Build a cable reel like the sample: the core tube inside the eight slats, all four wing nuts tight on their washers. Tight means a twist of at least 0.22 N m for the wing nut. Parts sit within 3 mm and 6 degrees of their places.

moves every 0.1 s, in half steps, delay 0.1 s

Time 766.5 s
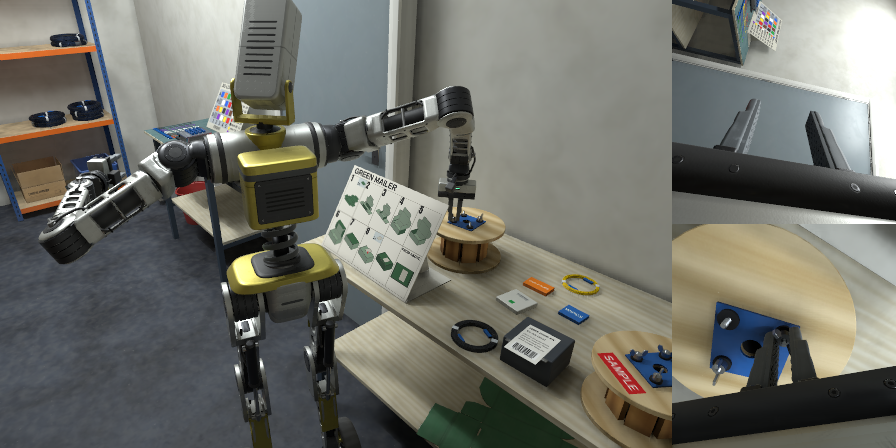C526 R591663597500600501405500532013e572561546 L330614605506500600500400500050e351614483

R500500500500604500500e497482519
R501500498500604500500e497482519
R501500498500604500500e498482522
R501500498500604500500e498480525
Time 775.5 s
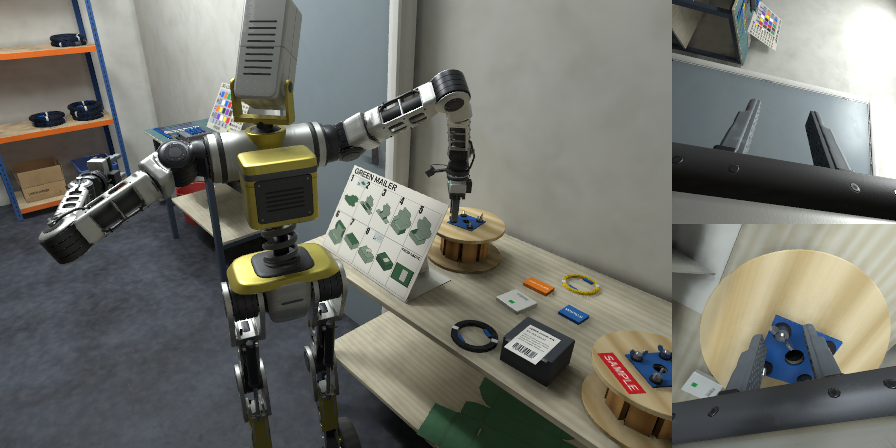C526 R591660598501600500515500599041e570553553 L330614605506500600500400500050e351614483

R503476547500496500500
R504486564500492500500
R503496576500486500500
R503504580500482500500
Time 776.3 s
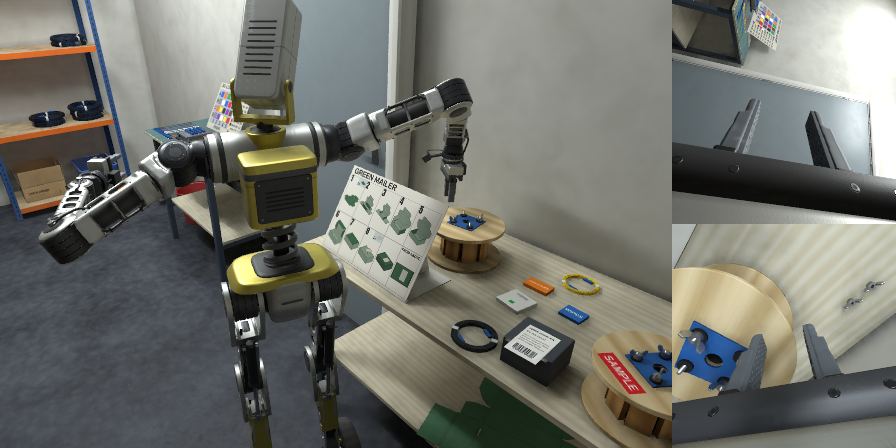C526 R593658626500600500494500600041e576560568 L330614605506500600500400500050e351614483

R502512578502474501500
R502512578502476501500
R502516578500478500500
R503524573500482500500
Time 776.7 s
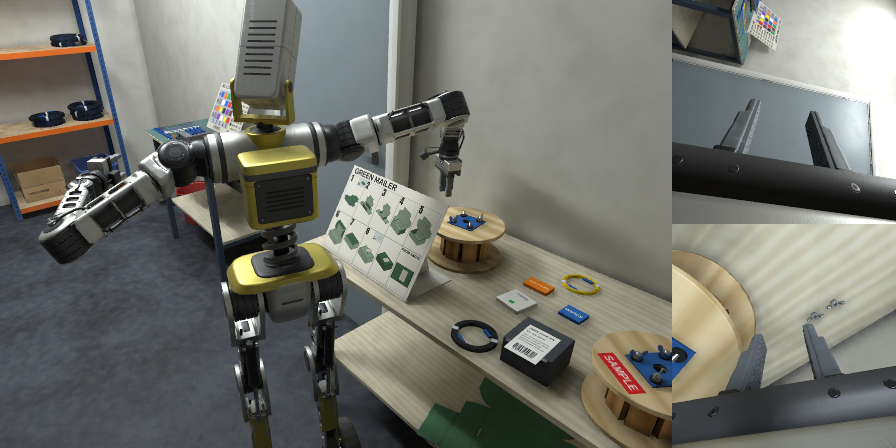C526 R593660643499600500476500597041e578570580 L330614605506500600500400500050e351614483

R503534569501486498500
R503544562501492498500
R503552554
R502556544
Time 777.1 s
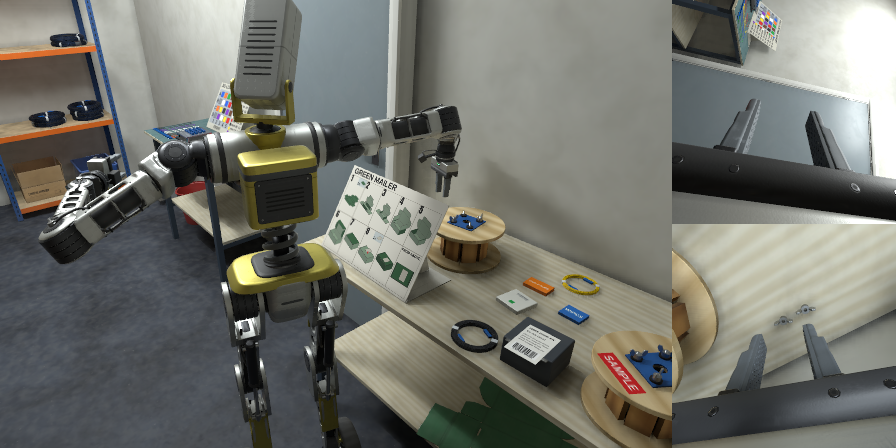C526 R594668658499600499468500595041e577583593 L330614605506500600500400500050e351614483

R501556536
R499556523
R500554512
R501550506
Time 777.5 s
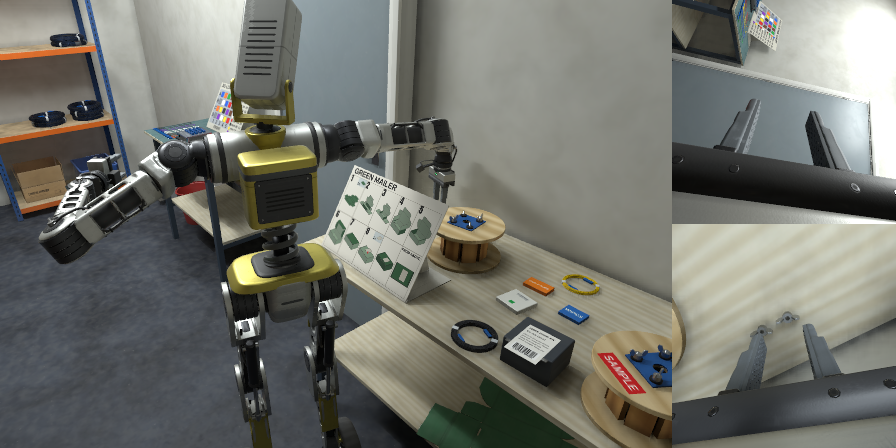C526 R594680664499600499468501595041e573594602 L330614605506500600500400500050e351614483

R501542503
R499532502
R500520500
R499510502
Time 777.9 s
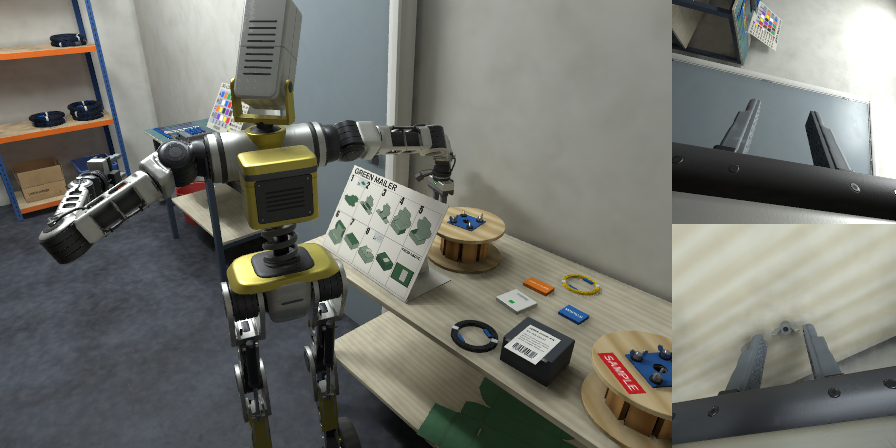C526 R594689665500600499468500595041e570600605 L330614605506500600500400500050e351614483

R500502500
hold
hold
hold
R502500501500502500500
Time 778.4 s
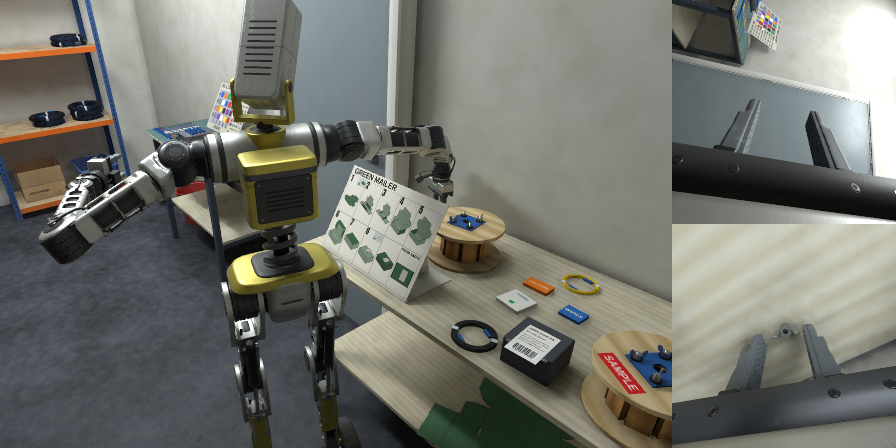C526 R594689665500600500468500595041e570601606 L330614605506500600500400500050e351614483

R502502501500504500500
R502502501500504500500
R500502500500506500500
R500504500500508500500
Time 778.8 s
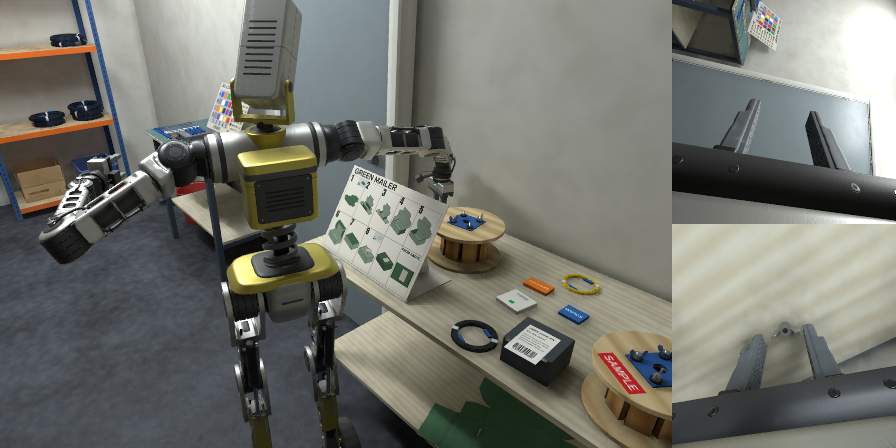C526 R594690665500600500470500595041e570601606 L330614605506500600500400500050e351614483

R500506500500508500500
R502508501500506500500
R500510500
R500514500500502500500
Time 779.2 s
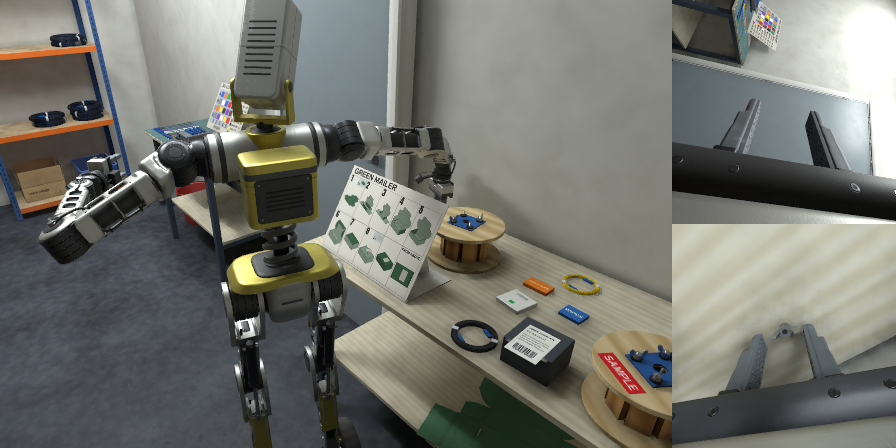C526 R594691665500600500475500597041e569602606 L330614605506500600500400500050e351614483

R500516500
R499514502
R499510502
R500506500
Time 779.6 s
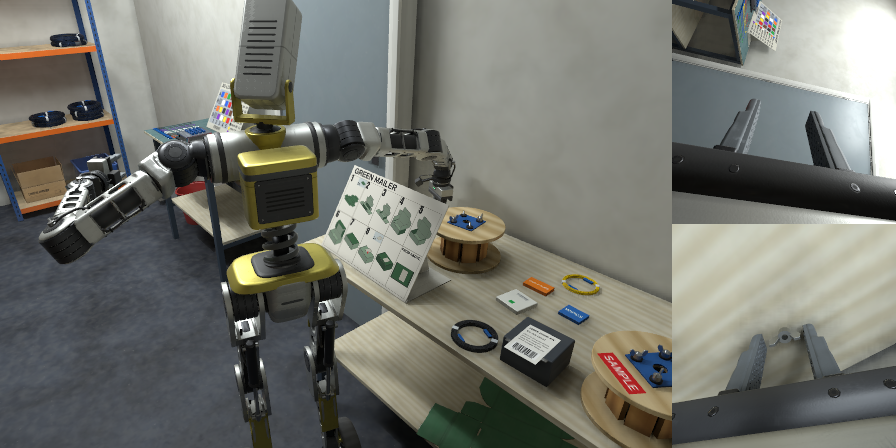C526 R594694665500600500476500597041e568604607 L330614605506500600500400500050e351614483

hold
hold
hold
R502500501500500500460
hold
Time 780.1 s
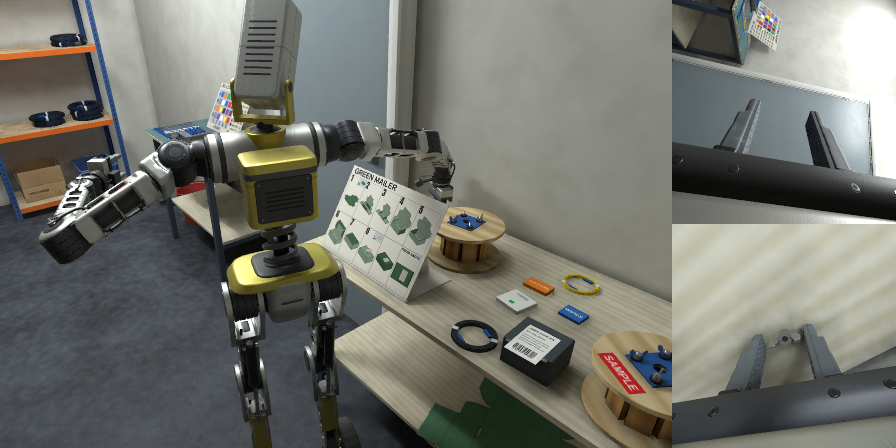C526 R594695665500600500476500597041e568605608 L330614605506500600500400500050e351614483

hold
hold
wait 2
R498496499
R501490498
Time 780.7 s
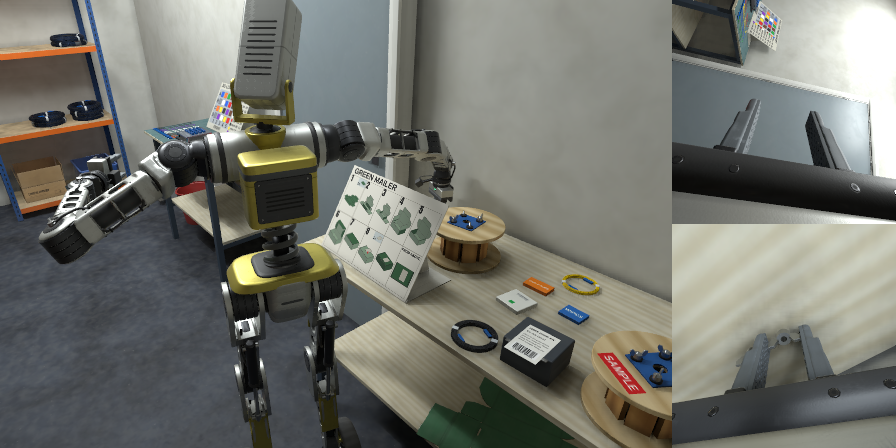C526 R594695665500600500476500597033e568605608 L330614605506500600500400500050e351614483

R503482499
R500476500
R498468499500498500500
R499460497500496500500
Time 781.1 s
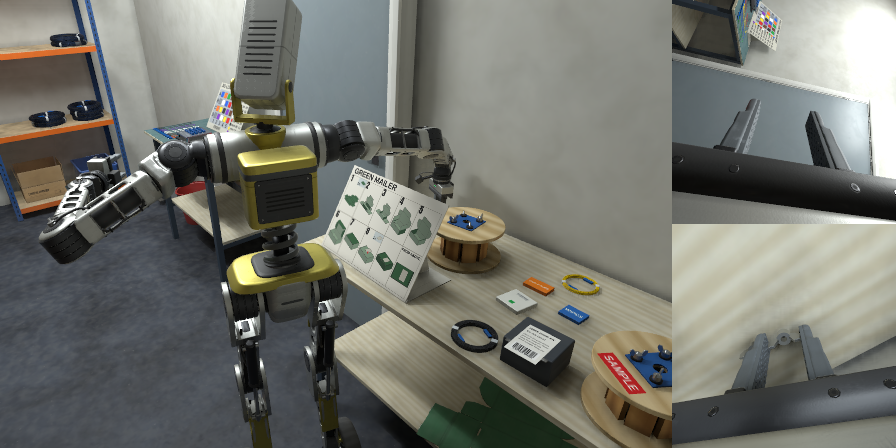C526 R594690665500600500475500597033e569602607 L330614605506500600500400500050e351614483

R499450497500488500500
R499446494500480500500
R500444493500474500500
R500444488499468502500
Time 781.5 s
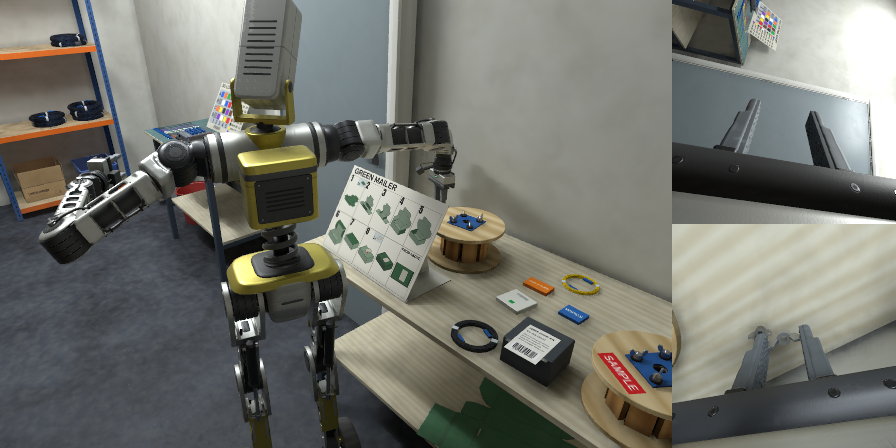C526 R594680664500600500465500594033e573595603 L330614605506500600500400500050e351614483

R504452483499464502500
R503460481500464500500
R504468476500464500500
R503472473499462502500
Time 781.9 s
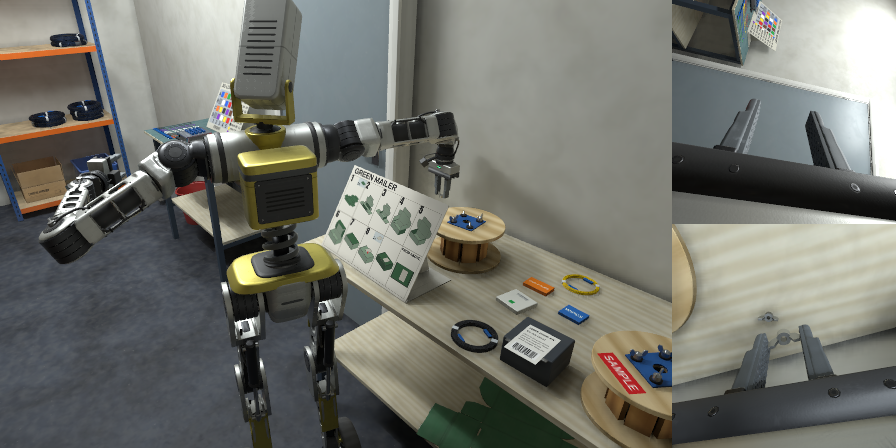C526 R595670660500600500442500582033e575588597 L330614605506500600500400500050e351614483

R504472472499462502500
R504472472500462500500e509476468
R504474472500462500500e508478469
R503476473500462500500
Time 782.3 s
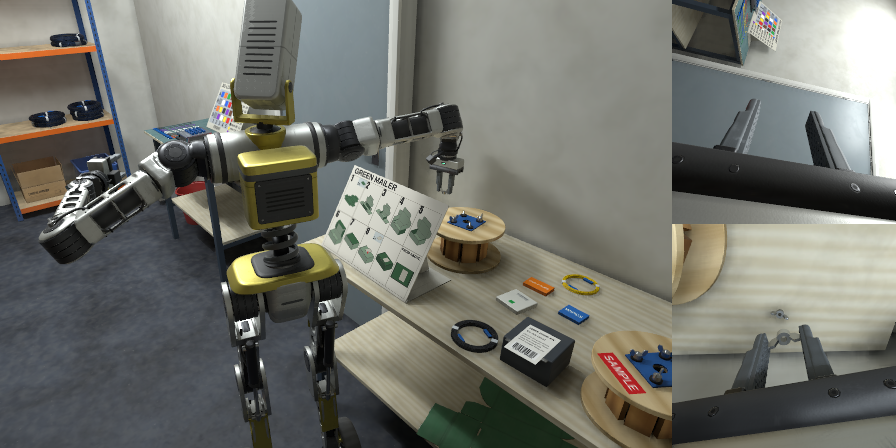C526 R596664654500600500421500562033e577581591 L330614605506500600500400500050e351614483

R506478473500462500500
R504482472499462502500
R504486472499462502500
R505490470500462500500
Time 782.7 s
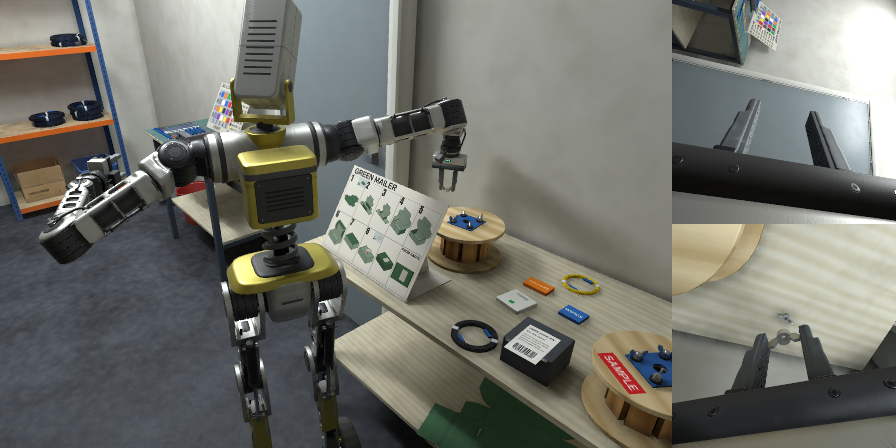C526 R597659648500600500407500537033e578576585 L330614605506500600500400500050e351614483

R505492470500462500500
R505492470500462500500
R505492470498462499500
R504492472500462500500
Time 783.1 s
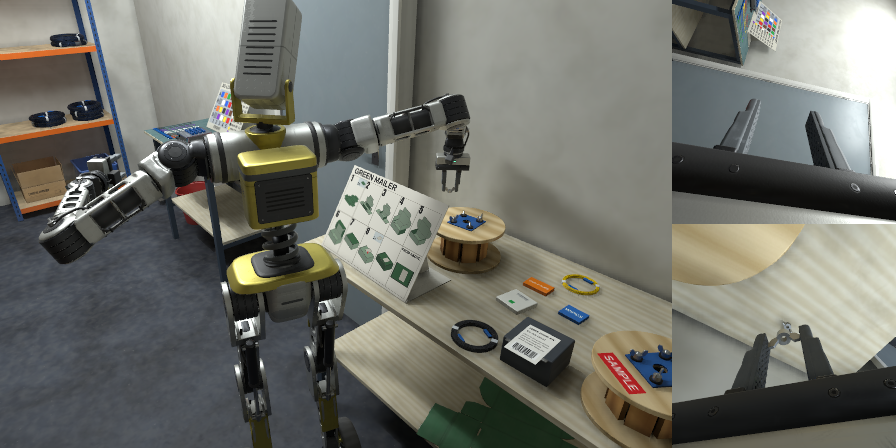C526 R598658642500600500400500509033e578572580 L330614605506500600500400500050e351614483

R504490472500462500500
R505488470500462500500
R504490472500462500500
R504492472500462500500
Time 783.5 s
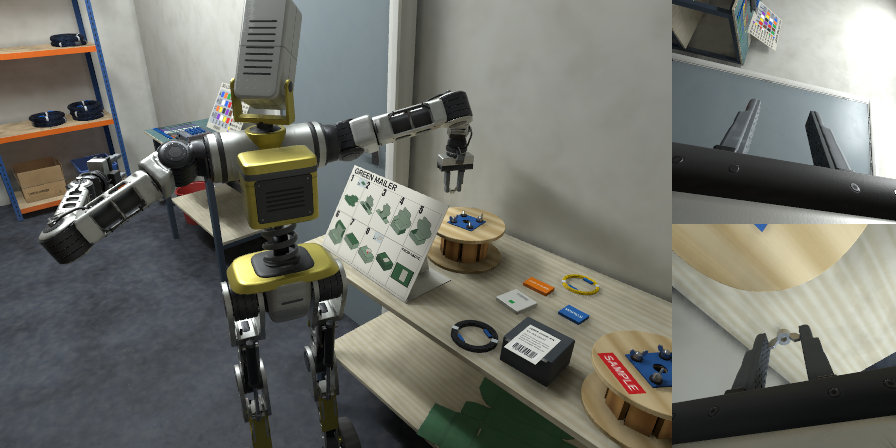C526 R599655636500600500402500481033e578569575 L330614605506500600500400500050e351614483

R504494472500462500500
R504496472500462500500
R504496472500462500500
R505498470500462500500
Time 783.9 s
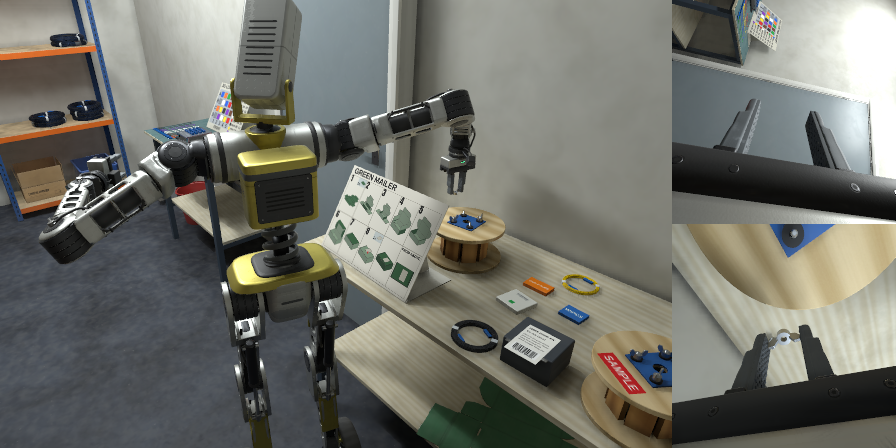C526 R599654630500600500411500454033e578567569 L330614605506500600500400500050e351614483

R505498470500462500500
R503500469498462499500
R504500472500462500500
R504500472500462500500
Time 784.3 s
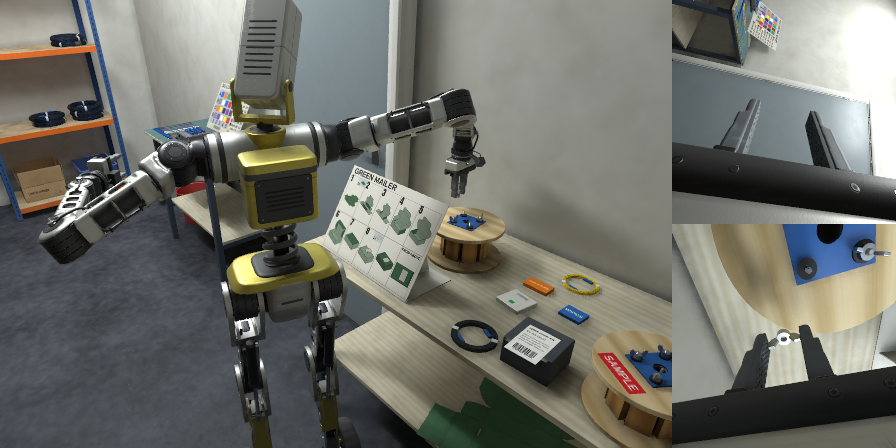C526 R600654623501600500428500430033e577566564 L330614605506500600500400500050e351614483

R503502473500462500500
R504502472500464500500
R502500471499464502500
R502500471500462500500
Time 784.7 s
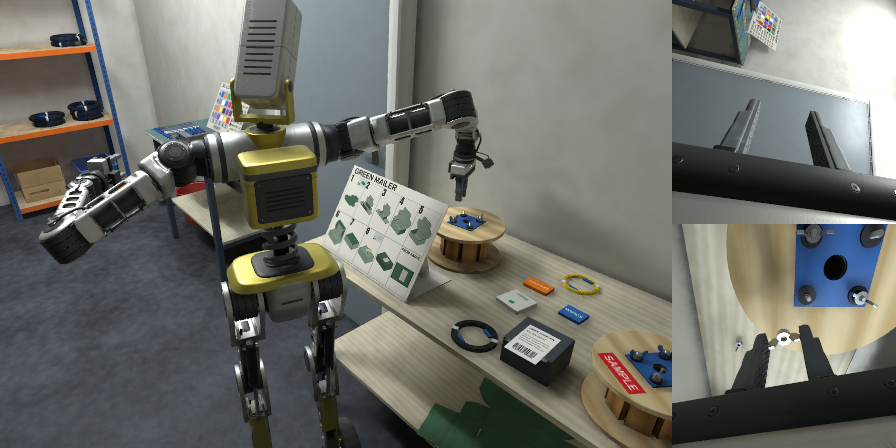C526 R601654617500600500450500413033e577565559 L330614605506500600500400500050e351614483

R502502475500464500500
R502502478500468500500
R503504481498472499500
R505506482498476499500
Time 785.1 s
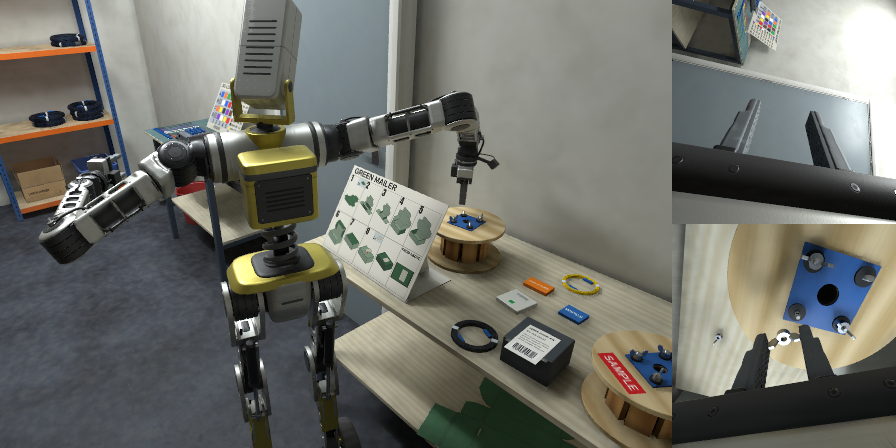C526 R601655612500600500474500403033e576566554 L330614605506500600500400500050e351614483

R503506485500478500500
R501506487500480500500
R501506487500484500500
R502508489500486500500
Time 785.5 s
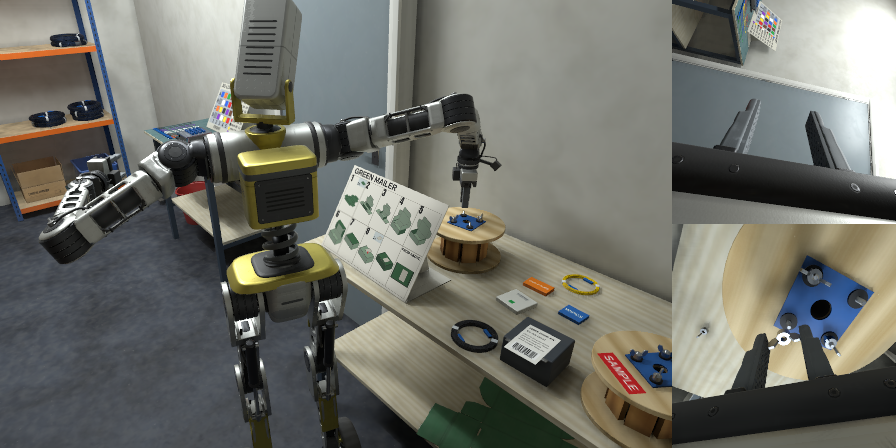C526 R602656609501600500490500401033e575566551 L330614605506500600500400500050e351614483

R502510494500490500500
R500508496500494500500
R501506498500496500500
R500504500
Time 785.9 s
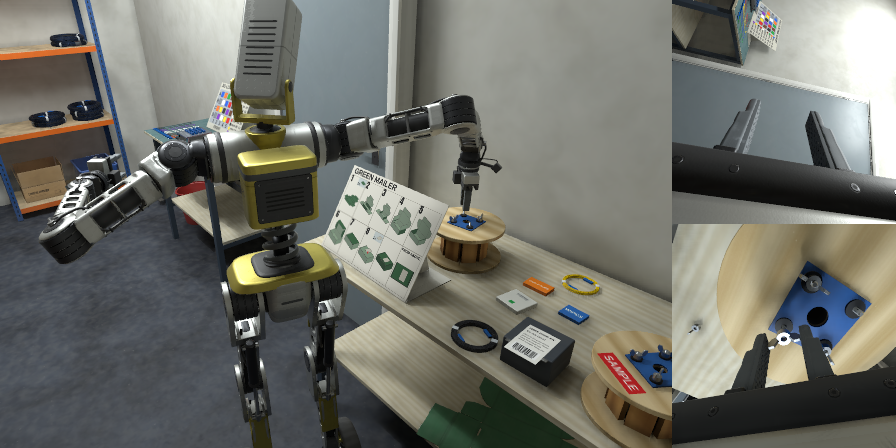C526 R602658607501600500496500400033e575567551 L330614605506500600500400500050e351614483

hold
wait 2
R498502499
hold
R499502502
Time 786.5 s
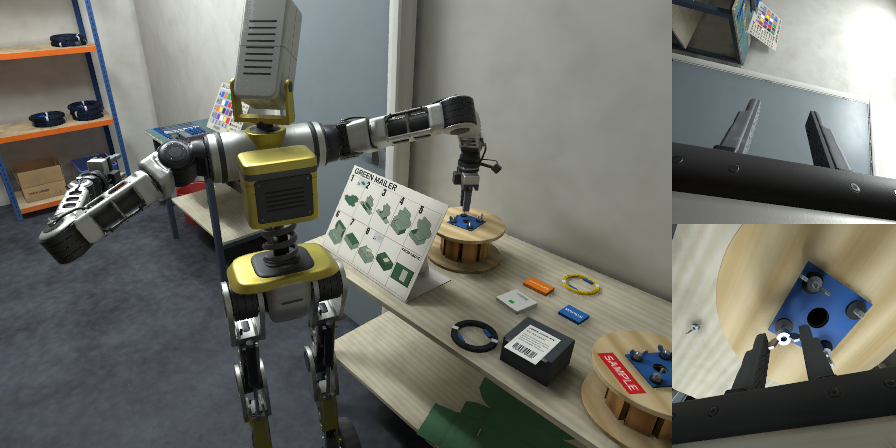C526 R602658607501600500497500400033e575567551 L330614605506500600500400500050e351614483

R499502502
R500502500
hold
hold
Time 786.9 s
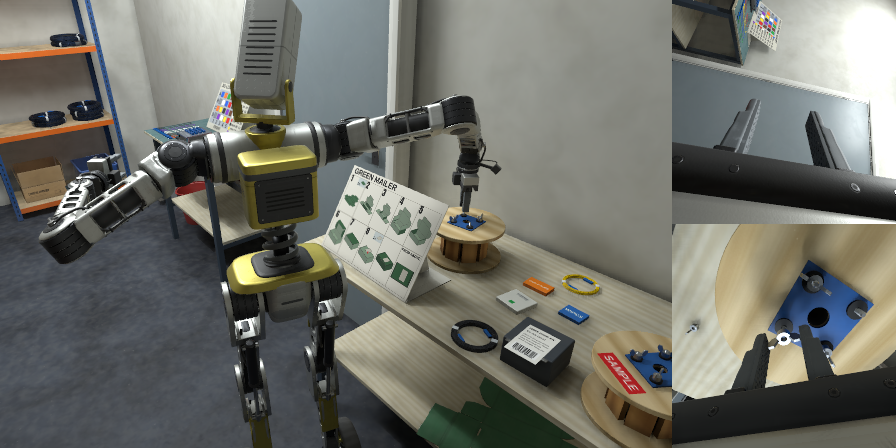C526 R602659607500600500497500400033e575567551 L330614605506500600500400500050e351614483

R500502500
hold
R499504502
R499504502
R500506500
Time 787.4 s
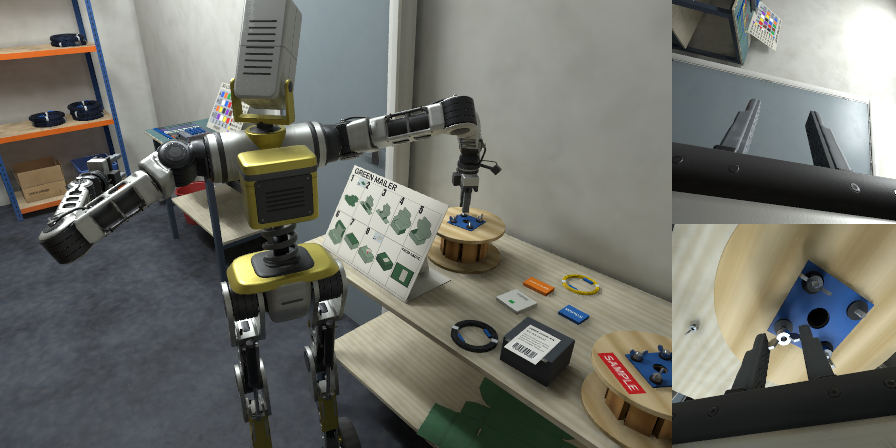C526 R602659607500600500497500400033e576567551 L330614605506500600500400500050e351614483

hold
hold
R500500500
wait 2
R500504500
R500506500
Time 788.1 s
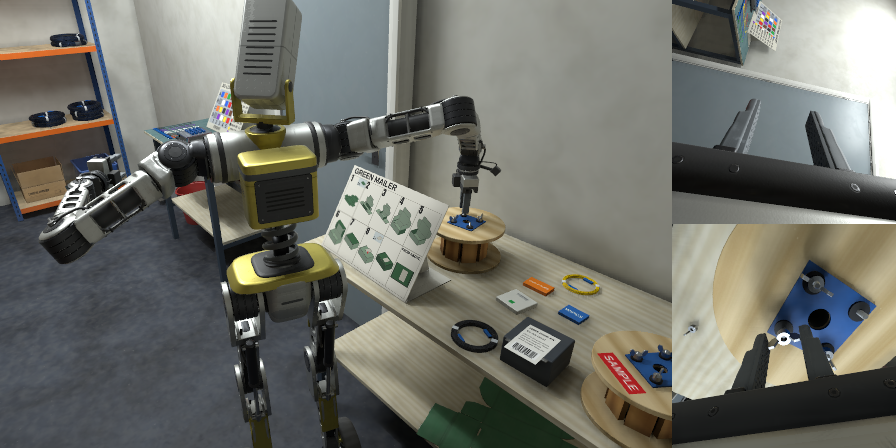C526 R602660607501600500497500400033e576568551 L330614605506500600500400500050e351614483

hold
R500504500
R500506500
hold
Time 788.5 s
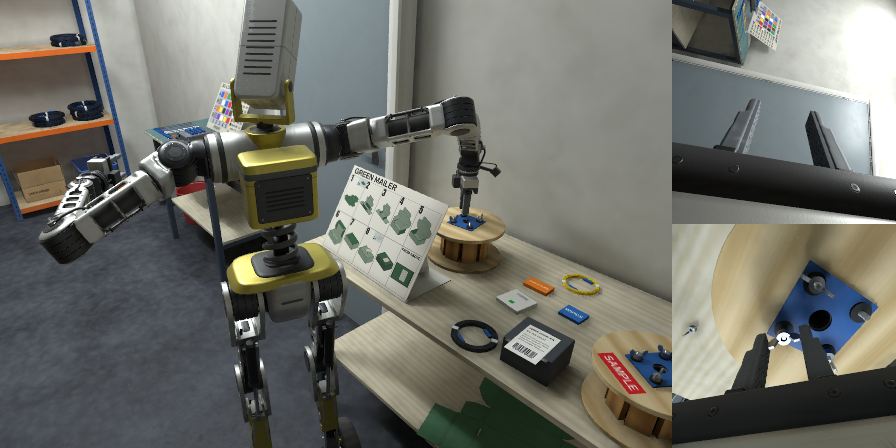C526 R602661607500600500497500400033e576568552 L330614605506500600500400500050e351614483

R500504500
R500504500
hold
hold
R500504500500540500500
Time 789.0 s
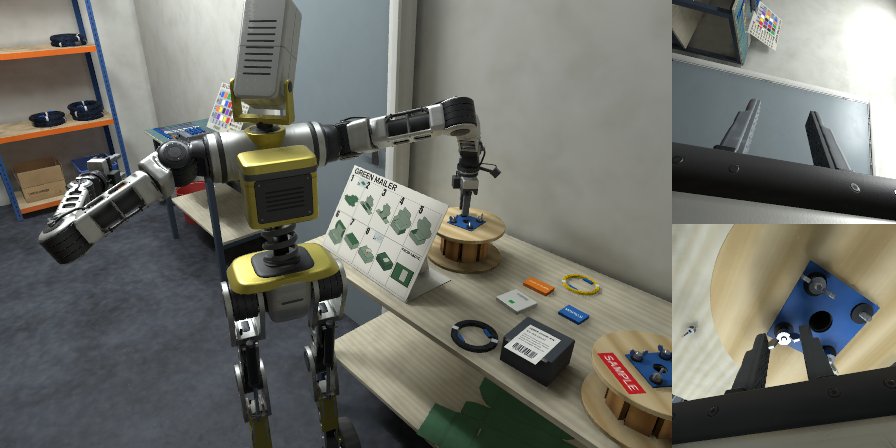C526 R602662607501600500497500400033e576568552 L330614605506500600500400500050e351614483

R500504500500582500500
R500506500502600501500
R500506500500600500500
R500506500500600500500
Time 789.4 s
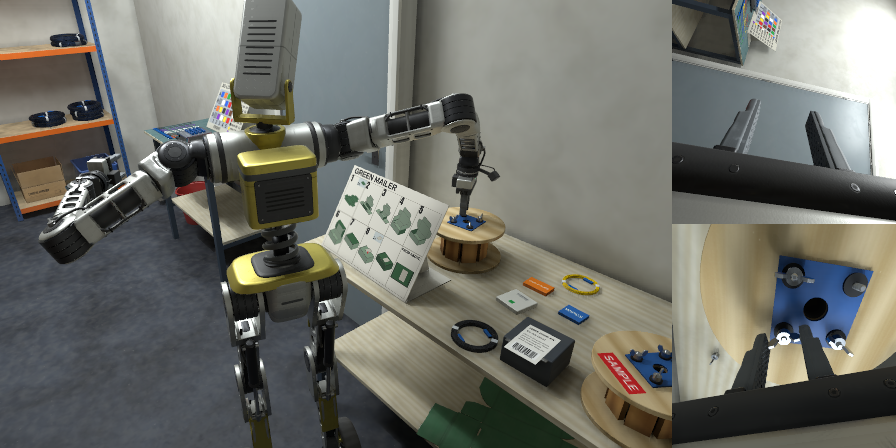C526 R602662607500600500452500412033e576566553 L330614605506500600500400500050e351614483

R500504500500602500500
R500504500500602500500
R500504500500602500500
R500504500500600500500
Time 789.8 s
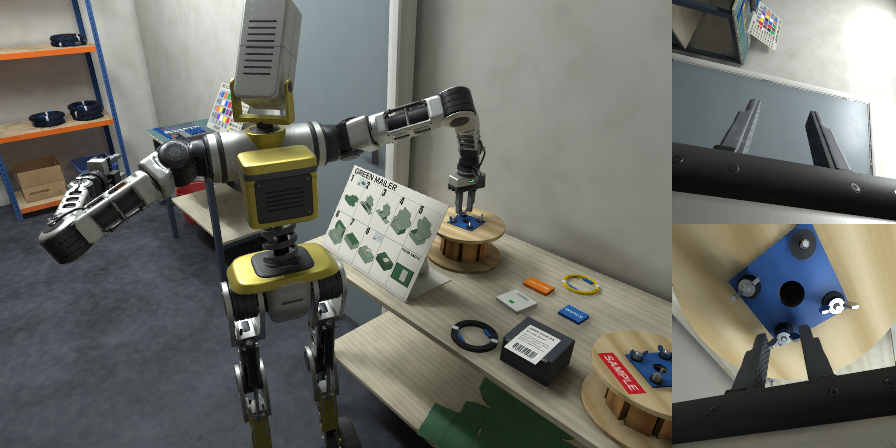C526 R602662607501600500405500468033e575563557 L330614605506500600500400500050e351614483

R500504500500600500500
R500504500500602500500
R498504499500602500500
R498504499500600500500
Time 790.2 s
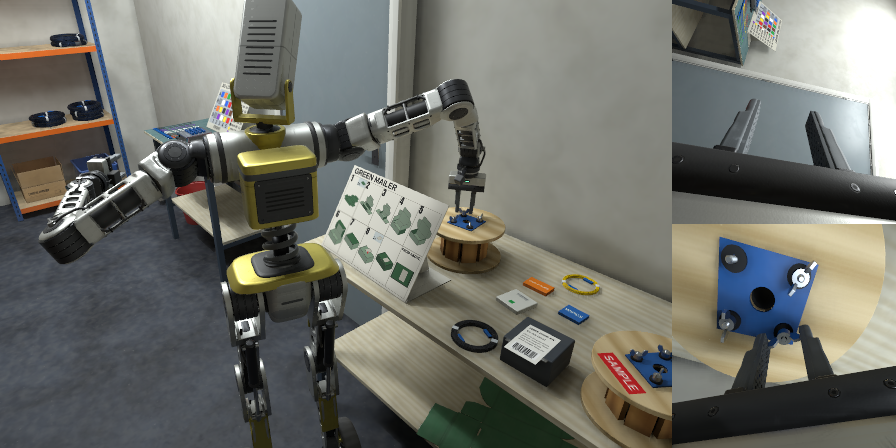C526 R602662607500600500408501540033e575559561 L330614605506500600500400500050e351614483

R498504499499600502500
R498504499499602502500
R498504499500602500500
R498504499500602500500
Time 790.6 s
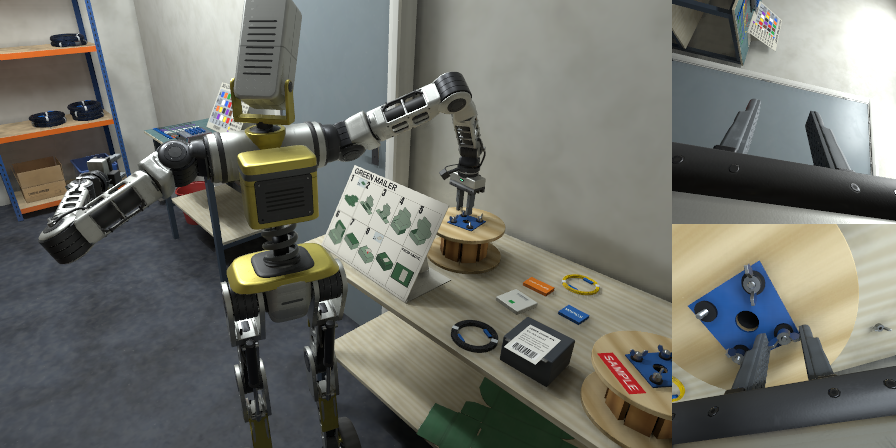C526 R602662607500600500459500591033e573556565 L330614605506500600500400500050e351614483

R500504500500600500500
R498504499502600501500
R498504499502602501500
R497504501500602500500
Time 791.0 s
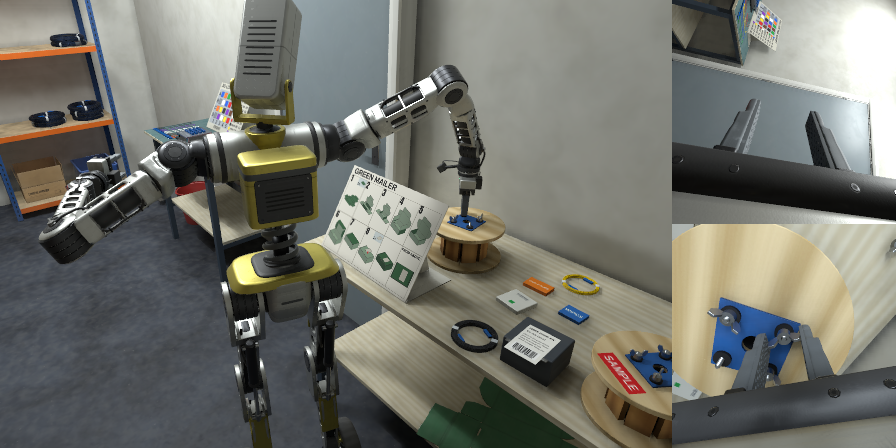C526 R602662607500600500531500595033e572553571 L330614605506500600500400500050e351614483

R499502502499600502500e493494522
R499502502499600502500e498500506
R499502502500602500500e500502500
R499502502500602500500e500500500
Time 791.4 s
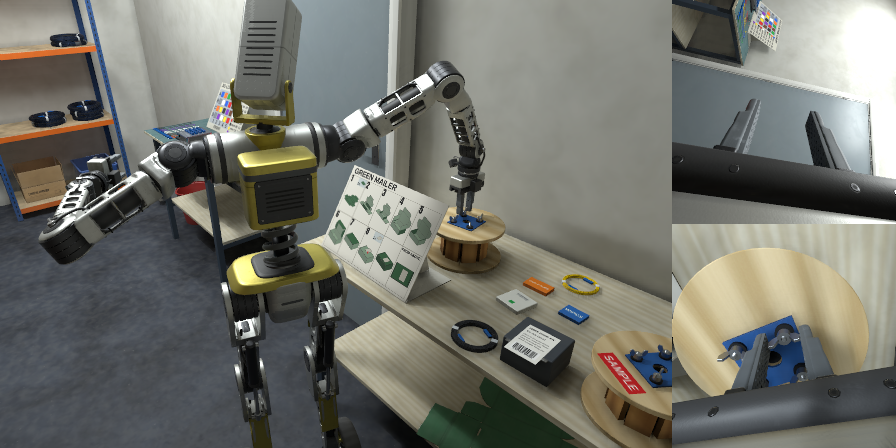C526 R602662607500600500587500550033e571551574 L330614605506500600500400500050e351614483

R497502501500594500500e497498508
R497502501500558500500e498496511
R499502502500522500500
hold
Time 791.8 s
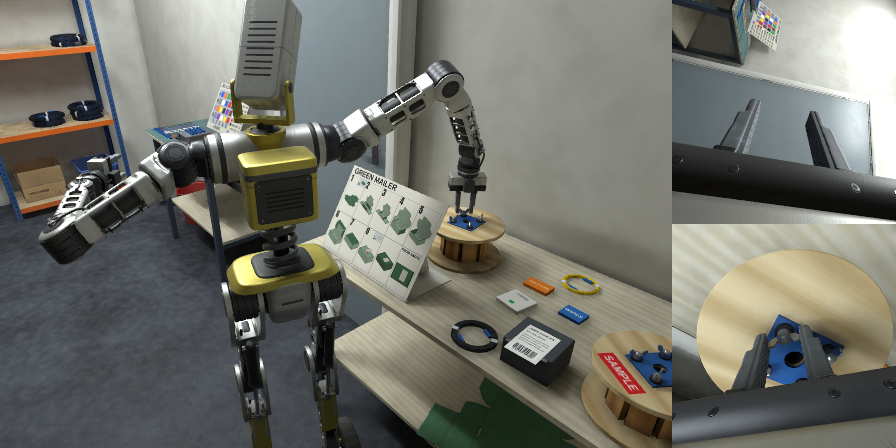C526 R602662607500600500599500490033e570550575 L330614605506500600500400500050e351614483

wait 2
R497500501
R497498501
R499496502
R499494502
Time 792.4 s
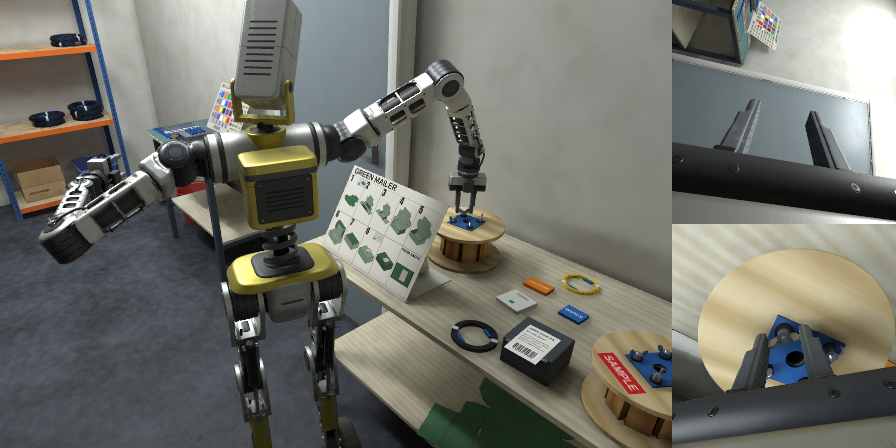C526 R602662607500600500599500488033e570550576 L330614605506500600500400500050e351614483

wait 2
R500494500500500500514
R500494500500500500510
hold
R498500499
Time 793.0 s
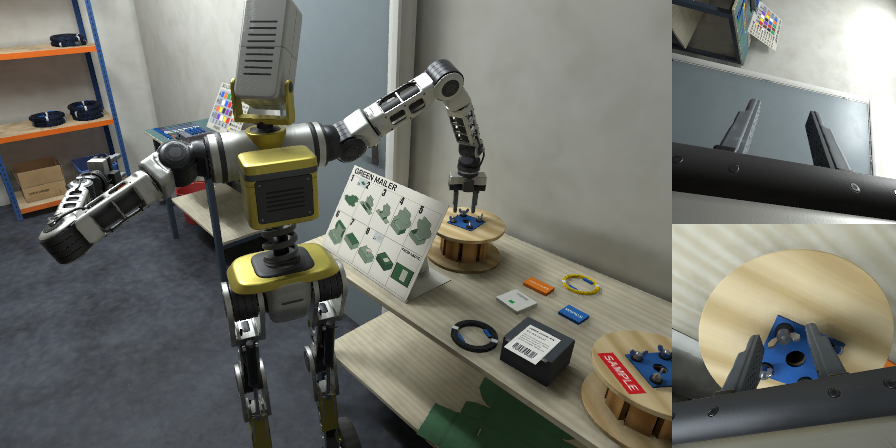C526 R602661607500600500599500488047e570550576 L330614605506500600500400500050e351614483

R500502500500496500500
R500502500500466500500
R498502499500428500500
R499502497500406500500
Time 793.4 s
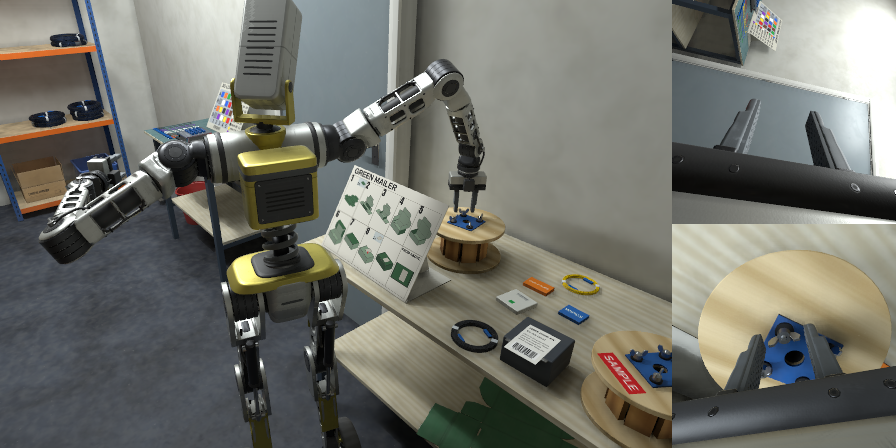C526 R602661607500600500600500498043e570550575 L330614605506500600500400500050e351614483

R501500498500402500500
R500500500500402500500
R500502500500402500500
R500502500499402502500
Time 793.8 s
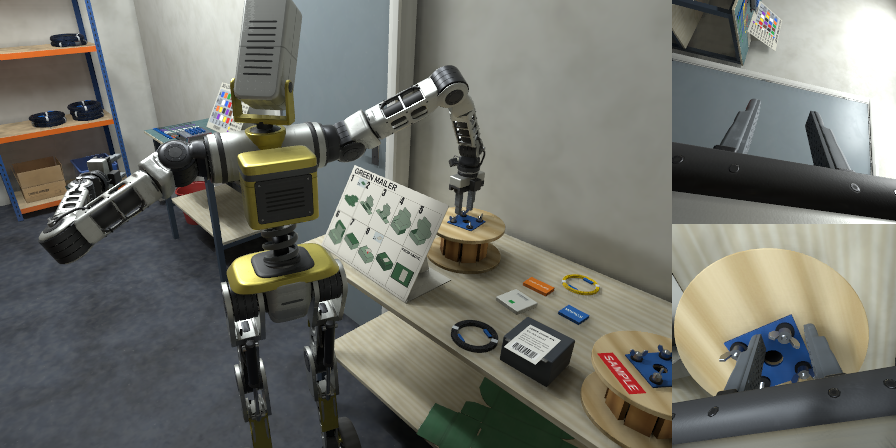C526 R602661607500600500577500563043e572553568 L330614605506500600500400500050e351614483

R503500499500402500500
R502500501500402500500
R500500500500402500500
R500500500500400500500
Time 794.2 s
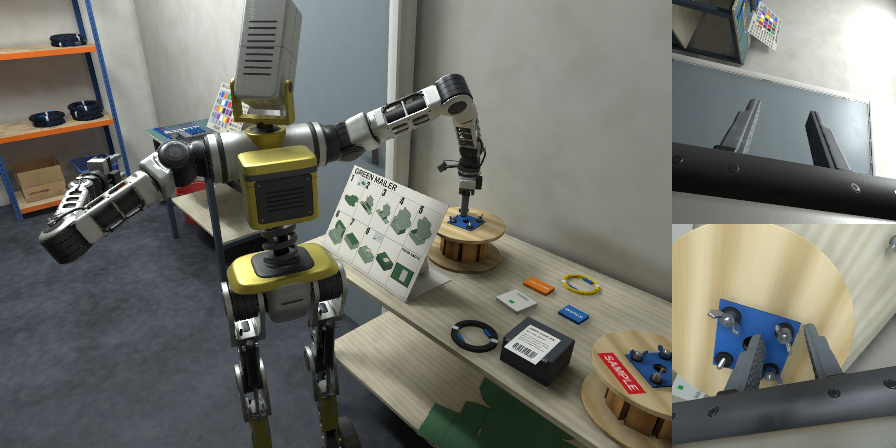C526 R602662607500600500516500599043e574558562 L330614605506500600500400500050e351614483

R500500500500400500500
R500502500500402500500
R500502500500402500500
R500500500500402500500
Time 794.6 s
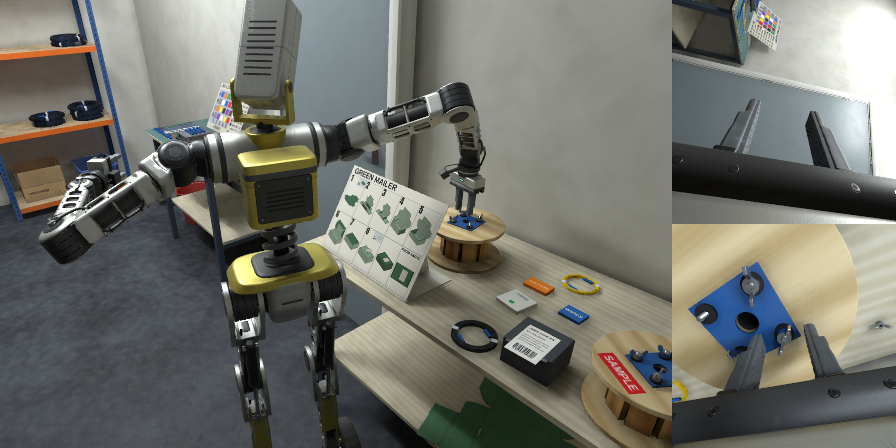C526 R602662607500600500445500584043e575562558 L330614605506500600500400500050e351614483

R500500500500402500500
R500502500500400500500
R500502500500400500500
R500500500498402499500
